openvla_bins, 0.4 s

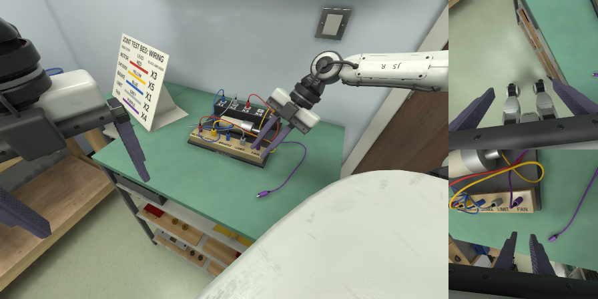R 104 0 558, -50 71 50, 68 68 -27, 28. L -188 70 283, 0 72 69, 76 -45 46, 128. Base. Head -40 44. Camera 491, 0 -72 -69

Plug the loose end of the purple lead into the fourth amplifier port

179 169 114 49 139 187 55 128 128 128 128 128 128 255 128 128 128 128 128
